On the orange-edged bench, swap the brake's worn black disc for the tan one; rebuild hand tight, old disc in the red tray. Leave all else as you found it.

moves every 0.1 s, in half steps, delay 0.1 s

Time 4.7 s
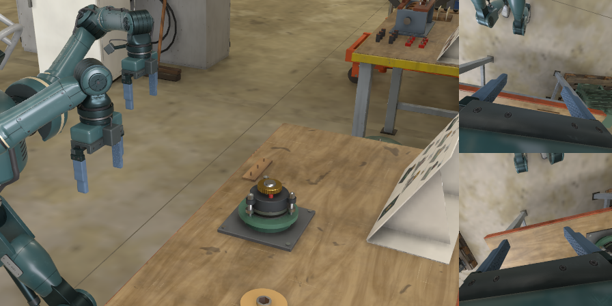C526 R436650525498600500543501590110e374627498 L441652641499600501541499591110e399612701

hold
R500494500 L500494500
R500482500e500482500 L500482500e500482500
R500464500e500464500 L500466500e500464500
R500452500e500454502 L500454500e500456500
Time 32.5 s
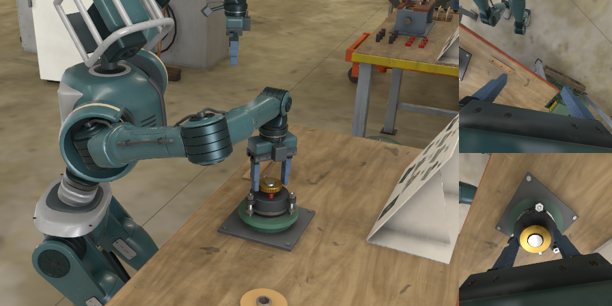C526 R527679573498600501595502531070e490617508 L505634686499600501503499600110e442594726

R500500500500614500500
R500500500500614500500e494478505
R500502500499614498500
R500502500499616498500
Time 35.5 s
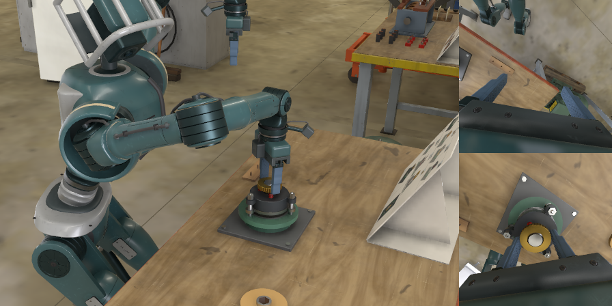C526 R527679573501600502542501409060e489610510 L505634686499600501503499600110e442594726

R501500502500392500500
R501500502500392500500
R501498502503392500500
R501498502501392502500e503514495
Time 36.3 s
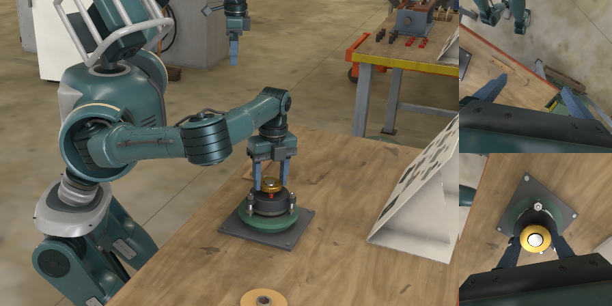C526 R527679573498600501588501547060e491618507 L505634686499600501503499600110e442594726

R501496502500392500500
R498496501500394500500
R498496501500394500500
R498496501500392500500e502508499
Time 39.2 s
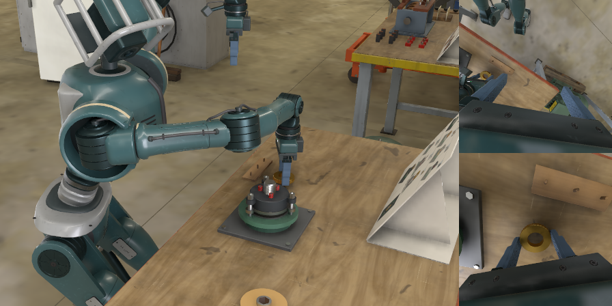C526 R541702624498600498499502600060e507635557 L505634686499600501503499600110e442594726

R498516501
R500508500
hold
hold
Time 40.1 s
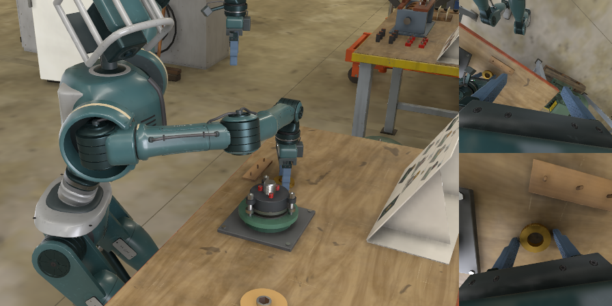C526 R541705624498600498500502600070e507637558 L505634686499600501503499600110e442594726

R502480499500502500500
R502456496
R497432484500508500500
R489418467500516500500e494446460
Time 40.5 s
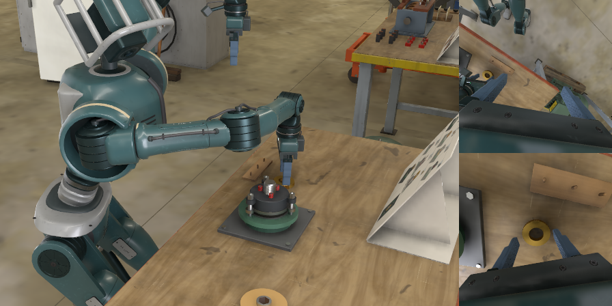C526 R541698623498600498501502600070e507634557 L505634686499600501503499600110e442594726

R480420441500520500500e491446433
R469430423501518502500e486450414
R463440413501518502500
R459450405500518500500
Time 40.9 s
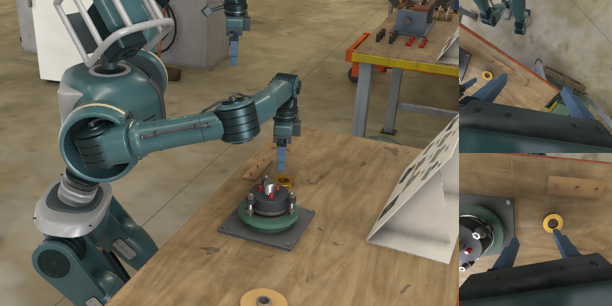C526 R536681610498600500515501599070e505623543 L505634686499600501503499600110e442594726

R457460402498518501500
R458470404498518501500
R460480412500516503500
R462490421500516503500
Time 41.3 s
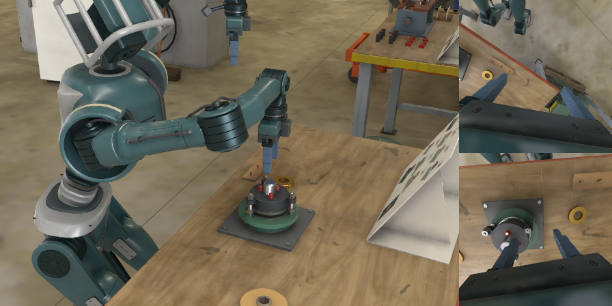C526 R525673587498600500530501595070e496617517 L505634686499600501503499600110e442594726

R471502437498518501500
R479512455498518501500
R489520475498512501500e486502478
R496522490498508501500
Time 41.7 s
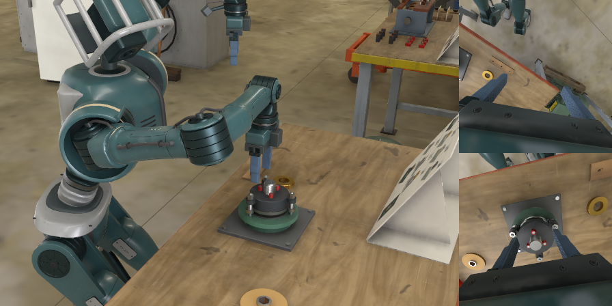C526 R521675576498600500541501591070e490618507 L505634686499600501503499600110e442594726

R500514497
hold
R498500501
hold
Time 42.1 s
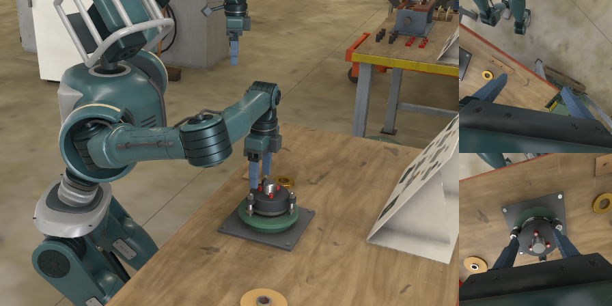C526 R521676576497600499543502590070e490618507 L505634686499600501503499600110e442594726

hold
hold
R501516502502500499460
R500532503502500499460
R498532501500500500460
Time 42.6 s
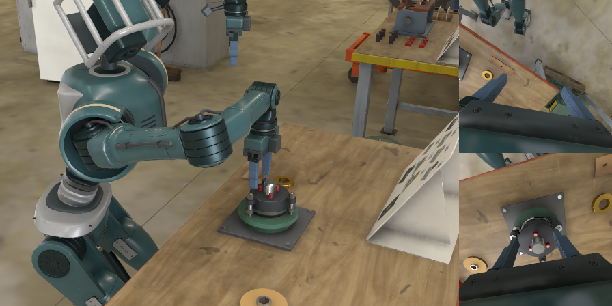C526 R521679576498600500543501590060e491620507 L505634686499600501503499600110e442594726

R500522500
R500512500
hold
hold
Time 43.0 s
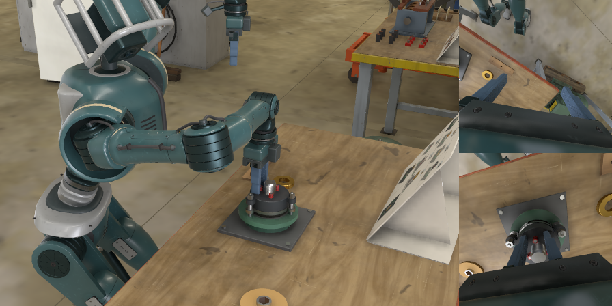C526 R520683576498600500543501590029e491621507 L505634686499600501503499600110e442594726

hold
R500500500500500500475
hold
hold
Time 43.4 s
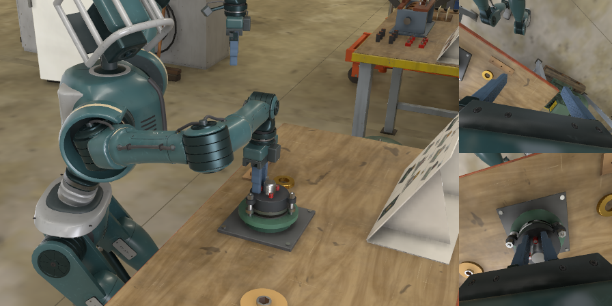C526 R520683576498600500543501590019e491621507 L505634686499600501503499600110e442594726

hold
hold
hold
R500490500
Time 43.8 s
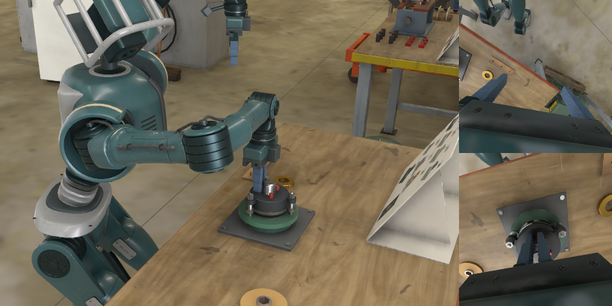C526 R520683576498600500543501590010e491621507 L505634686499600501503499600110e442594726

R500472503
R501464502
R500468500
R502478499
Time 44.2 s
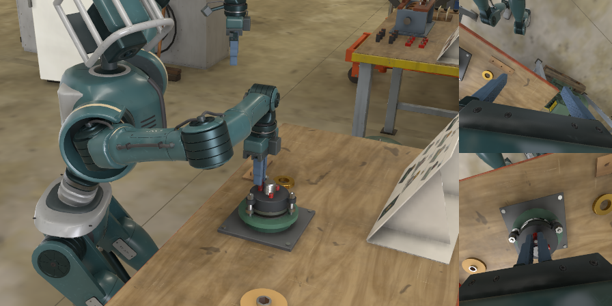C526 R520677577498600500543501590010e491619507 L505634686499600501503499600110e442594726

hold
R500498500
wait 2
R502478499
R502458496500502500500
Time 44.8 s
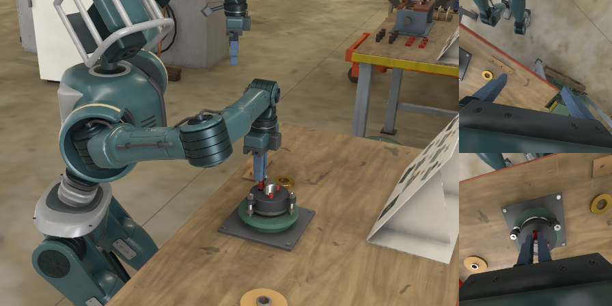C526 R520675577498600500543501590010e490618507 L505634686499600501503499600110e442594726

R498454480500508500500e482478489
R497468460500516500500e472486471
R494502436500520500500e463506452
R491538417498520501500e456528438
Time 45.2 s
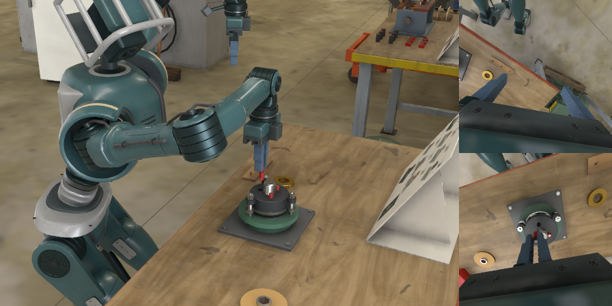C526 R520667572498600500548501588010e487615504 L505634686499600501503499600110e442594726

R492560409498520501500e452540436
R493568413500518500500e450544440
R493568426500516500500e455540452
R493568437500514500500e461534465
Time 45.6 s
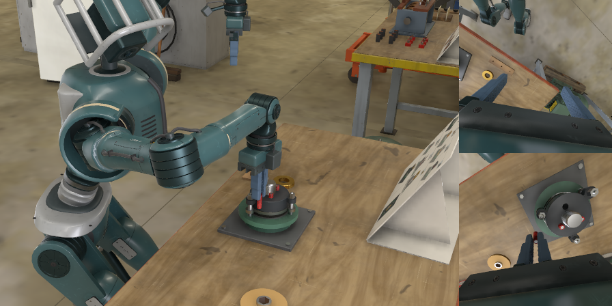C526 R519680551498600501562501578010e474624488 L505634686499600501503499600110e442594726

R493562453500512500500
R495554467500512500500
R498542480499510498500
R499534490498508501500
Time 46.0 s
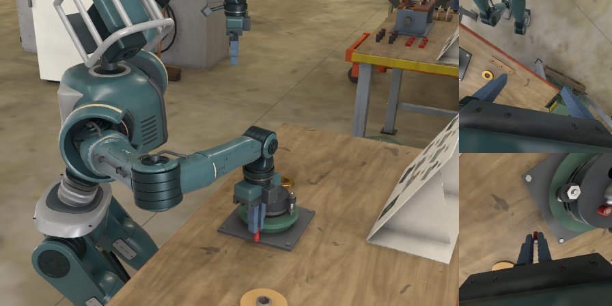C526 R517692542498600501569501573010e469629484 L505634686499600501503499600110e442595726

R500524497
R500518500
hold
R500502500
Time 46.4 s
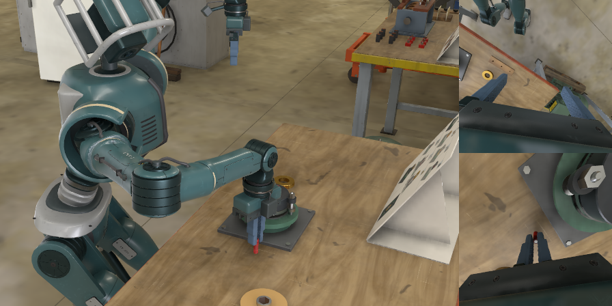C526 R517698541497600501571502570010e469632484 L505634686499600501503499600110e442595726

hold
hold
R500500500500500500514
hold
hold
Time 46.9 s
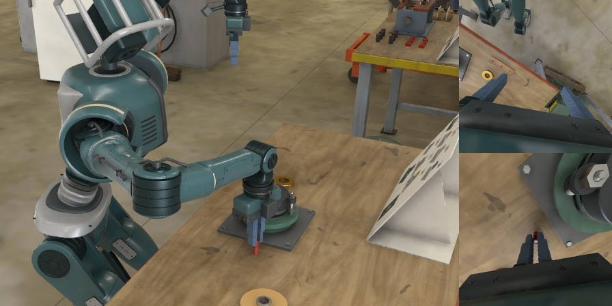C526 R517698541497600501571502570010e469632484 L505634686499600501503499600110e442594726

hold
R500496500
R500480500500504500500
R503460503500516500500
